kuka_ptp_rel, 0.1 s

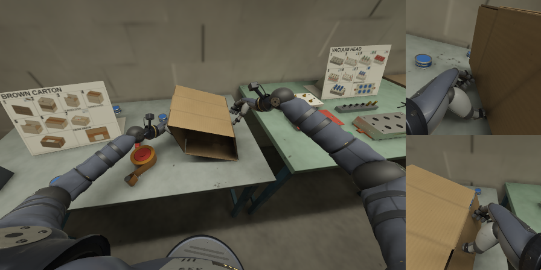R joints 67 32 -62 84 70 -55 48, 651 -50 945, -11 54 -83, 99 14 -3, 70, tips 15 4 125, 21 89 125, 4 90 125, -12 90 122, -27 89 109. L joints 24 47 -32 95 76 -30 46, 604 192 858, 16 -86 -49, -98 -21 3, 71, tips 15 -3 124, 21 -88 125, 4 -88 125, -12 -83 122, -27 -85 109. Torso joints 646. Base. Head 9 47. Camera 129 13 1357, 67 11 -73, 16 -99 0

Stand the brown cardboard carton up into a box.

R: PTP_REL {A1 -1.75, A2 0.51, A3 1.68, A4 -0.74, A5 3.23, A6 1.89, A7 -2.18}
R: GRIP(70.5)
L: PTP_REL {A1 -0.41, A2 -0.26, A3 -0.27, A4 -0.89, A5 0.45, A6 0.44, A7 -1.47}
L: GRIP(69.2)
